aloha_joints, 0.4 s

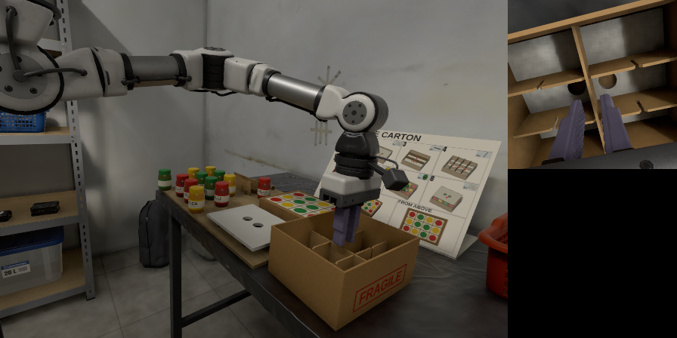R joints -12 102 105 93 79 75 14, 698 -298 85, 0 0 -100, -100 3 0, 18. Torso joints 600. Base. Camera 300 -546 302, 58 79 -22, 81 -58 6
[-0.202, 1.772, 1.825, 1.622, 1.374, 1.312, 0.236, 0.16, 0.600, 0.000, 0.000, 0.000]

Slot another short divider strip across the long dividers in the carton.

[-0.260, 1.851, 1.743, 1.639, 1.296, 1.388, 0.275, 0.16, 0.600, 0.000, 0.000, 0.000]
